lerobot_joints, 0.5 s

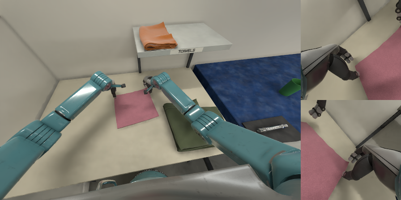R joints 45 3 -33 67 12 -53 14, 644 -64 42, 16 5 -99, 94 29 17, 44, tips 15 17 124, 21 77 125, 4 76 125. L joints 55 19 -53 77 18 -74 53, 619 152 58, 0 0 -100, -99 -16 0, 44, tips 15 -18 124, 21 -76 125, 4 -77 125. Torso joints 321. Base. Head -8 52. Camera 138 -10 569, 61 -8 -79, -14 -99 0
{"right_j1.pos": 45.3, "right_j2.pos": 3.4, "right_j3.pos": -32.7, "right_j4.pos": 67.1, "right_j5.pos": 12.3, "right_j6.pos": -53.4, "right_j7.pos": 14.2, "right_grip.pos": 46, "right_thumb_x.pos": 15.4, "right_thumb_y.pos": 17.3, "right_thumb_z.pos": 124.3, "right_index_x.pos": 21.2, "right_index_y.pos": 76.6, "right_index_z.pos": 125.2, "right_middle_x.pos": 4.1, "right_middle_y.pos": 76.5, "right_middle_z.pos": 125.0, "left_j1.pos": 54.7, "left_j2.pos": 19.4, "left_j3.pos": -52.7, "left_j4.pos": 76.8, "left_j5.pos": 18.2, "left_j6.pos": -73.6, "left_j7.pos": 52.9, "left_grip.pos": 46, "left_thumb_x.pos": 14.8, "left_thumb_y.pos": -17.5, "left_thumb_z.pos": 124.4, "left_index_x.pos": 21.1, "left_index_y.pos": -76.2, "left_index_z.pos": 125.1, "left_middle_x.pos": 4.2, "left_middle_y.pos": -76.5, "left_middle_z.pos": 124.9, "t1.pos": 320.9, "forward.pos": 0.0, "left.pos": 0.0, "turn_left.pos": 0.0, "pan.pos": -7.9, "tilt.pos": 52.1}

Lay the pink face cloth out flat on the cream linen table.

{"right_j1.pos": 44.8, "right_j2.pos": 1.3, "right_j3.pos": -32.7, "right_j4.pos": 66.5, "right_j5.pos": 6.9, "right_j6.pos": -54.0, "right_j7.pos": 18.8, "right_grip.pos": 46, "right_thumb_x.pos": 15.5, "right_thumb_y.pos": 17.0, "right_thumb_z.pos": 124.3, "right_index_x.pos": 21.2, "right_index_y.pos": 76.4, "right_index_z.pos": 125.1, "right_middle_x.pos": 4.1, "right_middle_y.pos": 76.6, "right_middle_z.pos": 125.0, "left_j1.pos": 55.0, "left_j2.pos": 18.1, "left_j3.pos": -52.8, "left_j4.pos": 75.4, "left_j5.pos": 17.3, "left_j6.pos": -73.8, "left_j7.pos": 53.9, "left_grip.pos": 46, "left_thumb_x.pos": 14.9, "left_thumb_y.pos": -17.2, "left_thumb_z.pos": 124.4, "left_index_x.pos": 21.0, "left_index_y.pos": -76.3, "left_index_z.pos": 125.1, "left_middle_x.pos": 4.2, "left_middle_y.pos": -76.6, "left_middle_z.pos": 124.9, "t1.pos": 321.0, "forward.pos": 0.0, "left.pos": 0.0, "turn_left.pos": 0.0, "pan.pos": -7.9, "tilt.pos": 52.1}
